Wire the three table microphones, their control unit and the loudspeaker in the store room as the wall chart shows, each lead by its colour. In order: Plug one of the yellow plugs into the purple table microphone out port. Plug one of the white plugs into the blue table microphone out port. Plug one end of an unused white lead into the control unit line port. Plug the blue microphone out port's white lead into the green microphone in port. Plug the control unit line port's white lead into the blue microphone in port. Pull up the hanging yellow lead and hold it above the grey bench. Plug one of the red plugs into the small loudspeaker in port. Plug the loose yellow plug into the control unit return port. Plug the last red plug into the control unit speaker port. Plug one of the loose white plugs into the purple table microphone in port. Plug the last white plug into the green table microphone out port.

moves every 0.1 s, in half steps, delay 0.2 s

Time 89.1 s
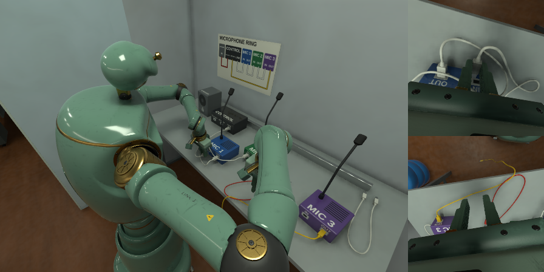C537 R541630344500600499433501574027e516573275 L495668434512599512435499576015e462605492

L498500511
L497502521
L501502520
L505500513502500500500
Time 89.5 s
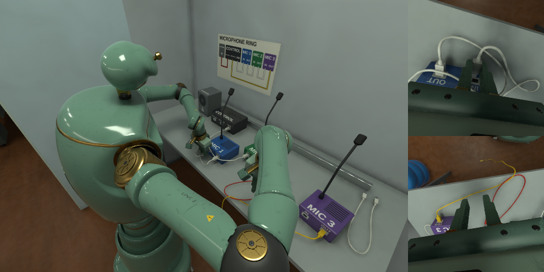C537 R542630344500600499433501574027e516573275 L495668435512599512434499575015e461605493

L508498508
L510498506e496508501
L510500508e494510501
L508504508e494506501
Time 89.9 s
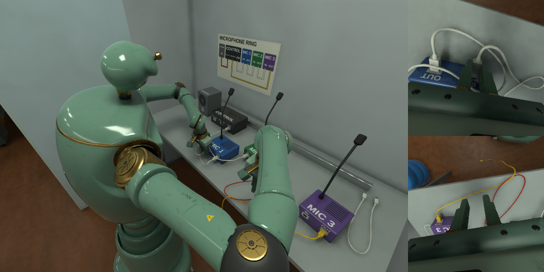C537 R542630344500600499433501574027e516573275 L496668439512598513434499575015e460605495

L511506510e497504503
L511510510e496506501
L513510511
L513510513
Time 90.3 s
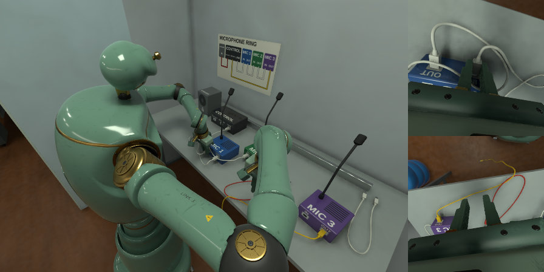C537 R541630344501600499433501574027e516573275 L497668440512598512434499575015e459606495

hold
hold
L503506503500500500500
L500502502
L498500499
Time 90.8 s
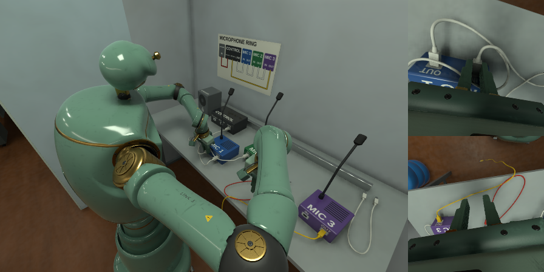C537 R541630343501600499433501574027e516573275 L498668441512598512434499575015e458606495

L495500497
hold
hold
L495500497500500500515
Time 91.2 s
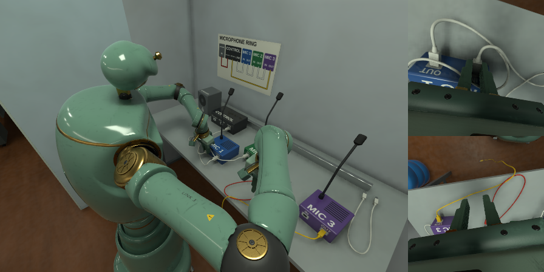C537 R542630344500600499433501574027e516573275 L498668441513598512434499575015e459606495

L495500497500500500512
hold
hold
L498494499
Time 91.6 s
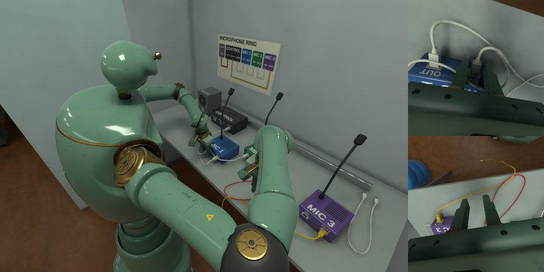C537 R541630344500600499433501574027e516573275 L498668440513598513434499575027e459606495

L488462493500502500500
L480426484500506500500
L480408478500510500504
L487404472500514500500
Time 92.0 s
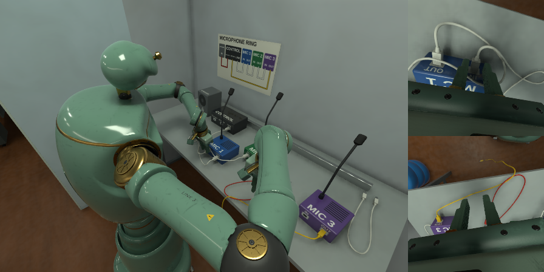C537 R542630344500600499433501574027e516573275 L496663439513598512435499576027e459604496

L502408467500516500497
L522416464502516500500e532442472
L551438463502516500500
L578466465500516500500
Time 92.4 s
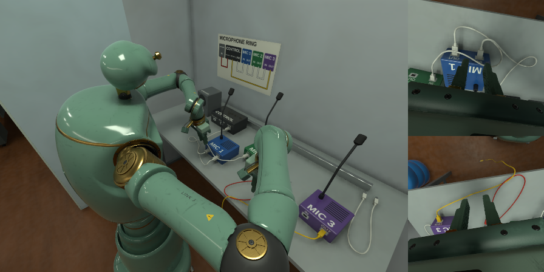C537 R541630344500600499433501574027e516573275 L496643433515598511443499582028e463588494

L592494472500516498500
L594516482501516498500
L593530492501516498500e524554463
L584536499501514498500
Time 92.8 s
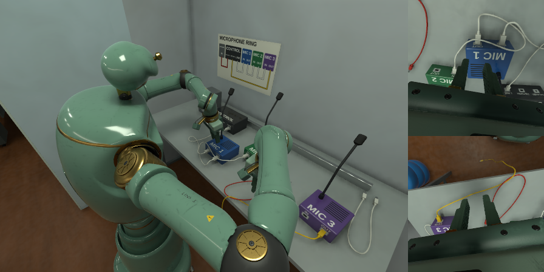C537 R542630344500600499433501574027e516573275 L513638426516598510454499589028e471585485

L550526503501510496500
hold
hold
L500500500
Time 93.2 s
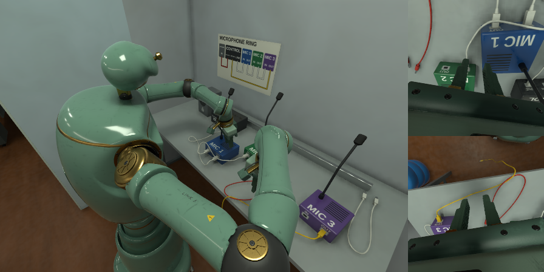C537 R542630344500600499433501574027e516573275 L527644426518598510462498592028e476594478

hold
hold
B502492500
B507478500
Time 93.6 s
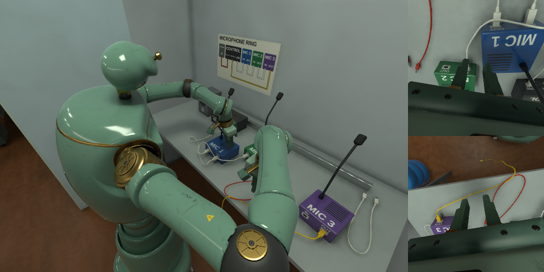C537 R542630344500600499433501574027e516573275 L527644426519598509462498592028e476595479

B511464500
L504500493500500502500 B514454500
B516449500
B516449500
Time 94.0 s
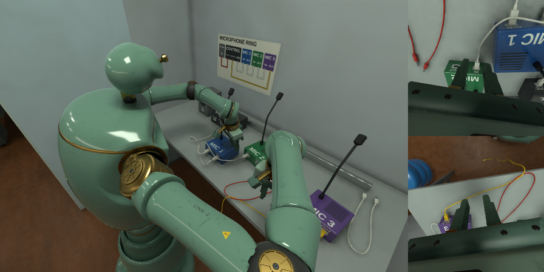C537 R549630335501600499433501574027e522573268 L535644417519598509462499592028e481595472

B514454500
B510464500
B506478500
hold
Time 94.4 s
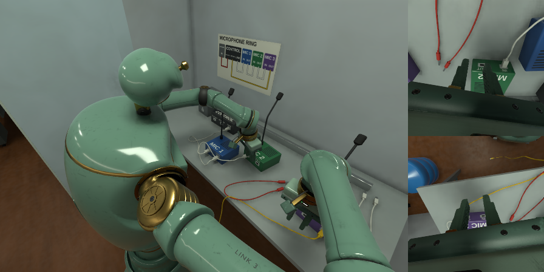C537 R564630318500600499433501574027e536573252 L549644401518598509462498592028e496595455

hold
hold
hold
L501500498
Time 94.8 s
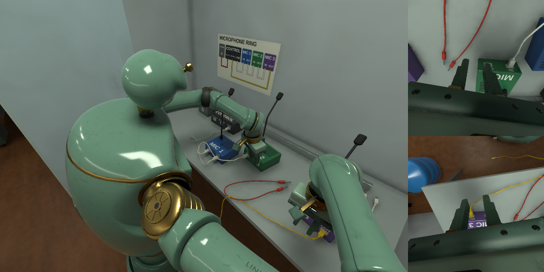C537 R566630316500600499433501574027e540573247 L551644399518598509462499592028e500595451

hold
hold
hold
hold
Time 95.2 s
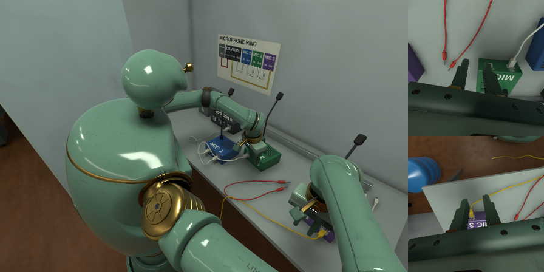C537 R566630316500600499433501574027e540573247 L551644398518598509462499592028e500595451

R484536475502498500540
R468574452504496499540
R461590441506494499525
R460586446508494498500
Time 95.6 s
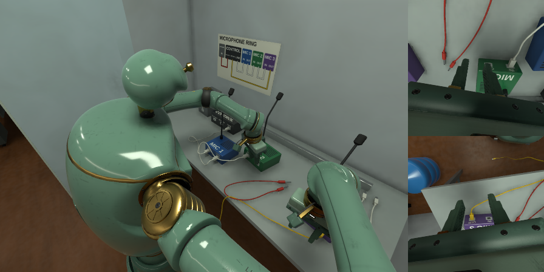C537 R564635313501600500432501574060e539575245 L552644399518598509462499592028e500595451

R462588451510492498500
R463592457512490497500
R464598469511488495500
R465600484511488495500
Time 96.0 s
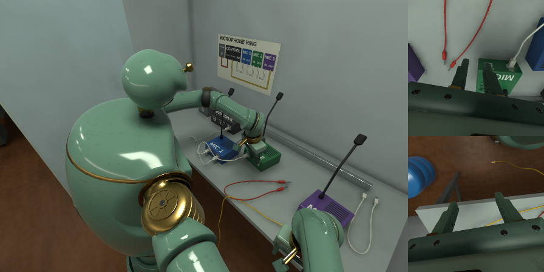C537 R555655301502600506428497570070e525587234 L551644398518598509462499592028e500595451

R467602500513486495500
R470602511517486494500
R470602521517486492500
R470600528517486492500e542524529
